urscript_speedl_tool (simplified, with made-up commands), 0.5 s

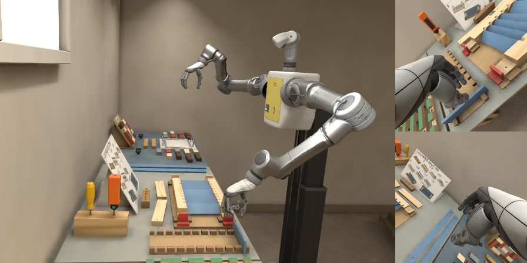R -26 109 2001, 0 100 -1, -94 0 -34, 62, tips 12 12 134, 25 90 136, 6 89 136, -11 90 131. L 177 533 1201, 7 100 -1, 100 -7 -4, 20, tips 16 -32 134, 25 -69 135, 7 -69 136, -11 -43 71. Base. Camera 1475, 1 18 98, 100 -6 0

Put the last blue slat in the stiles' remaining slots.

right: speedl(in_tool([0.000, 0.000, 0.000, 0.00, 0.00, 0.00]), a=5)
right: rq_move(103)
right: set_thumb([0.000, 0.000, 0.000])
right: set_index([0.000, 0.000, 0.000])
right: set_middle([0.000, 0.000, 0.000])
right: set_ring([0.000, 0.000, 0.000])
left: speedl(in_tool([-0.065, 0.021, 0.045, 0.11, 0.02, -0.28]), a=5)
left: rq_move(206)
left: set_thumb([0.000, 0.000, 0.000])
left: set_index([0.000, 0.000, 0.000])
left: set_middle([0.000, 0.000, 0.000])
left: set_ring([0.000, 0.000, 0.000])
set_base([0.000, 0.000, 0.000])
